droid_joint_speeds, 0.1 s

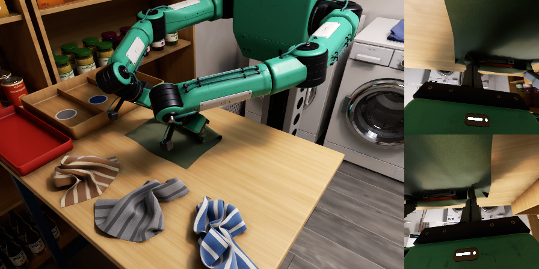R joints 87 8 -95 43 -57 114 -142, 649 -70 49, -66 10 -74, -1 -99 -12, 2. L joints 88 11 -97 45 123 -114 41, 651 100 51, -66 -10 -74, 7 -99 8, 2. Torso joints 555. Base. Camera 1194 588 551, -61 -54 -58, -66 75 -1

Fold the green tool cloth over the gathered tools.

[0.00, -0.02, 0.01, -0.05, 0.02, 0.04, -0.02, 0.95, 0.00, -0.01, 0.00, -0.03, -0.01, -0.01, -0.01, 0.95, -0.007, 0.000, 0.000, 0.00]
